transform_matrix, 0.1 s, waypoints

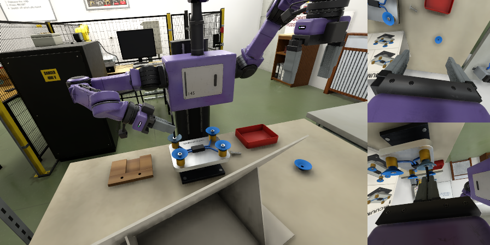R 401 -206 955, 1 84 -54, -100 1 0, 6. L 543 135 1123, 0 0 -100, 0 100 0, 94. Camera 898 -253 1254, -85 16 -49, 22 97 -7
right matrix: -0.001 -1.000 0.010 0.401 -0.544 0.009 0.839 -0.206 -0.839 -0.005 -0.544 0.955; gripper: 0.006
left matrix: -1.000 0.000 0.000 0.543 0.000 1.000 0.000 0.135 0.000 0.000 -1.000 1.123; gripper: 0.094

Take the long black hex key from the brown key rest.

right matrix: -0.002 -1.000 0.007 0.401 -0.543 0.007 0.840 -0.206 -0.840 -0.002 -0.543 0.955; gripper: 0.026
left matrix: -1.000 0.000 0.000 0.543 0.000 1.000 0.000 0.136 0.000 0.000 -1.000 1.124
